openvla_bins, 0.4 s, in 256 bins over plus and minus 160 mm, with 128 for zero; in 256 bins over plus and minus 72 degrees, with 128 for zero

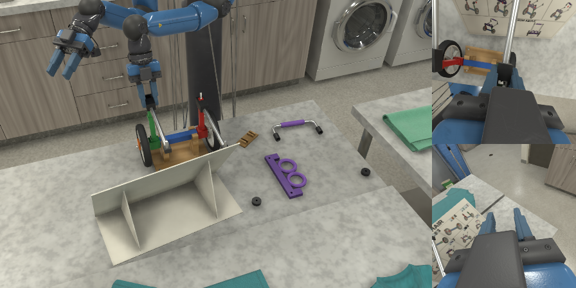R -435 -199 1168, -30 89 -34, -94 -23 24, 40. L -205 -130 1299, 12 92 38, -94 22 -25, 27. Base. Camera 1062, 0 -73 -68

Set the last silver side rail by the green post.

128 128 128 128 128 128 109 129 134 133 128 128 128 39 128 128 128
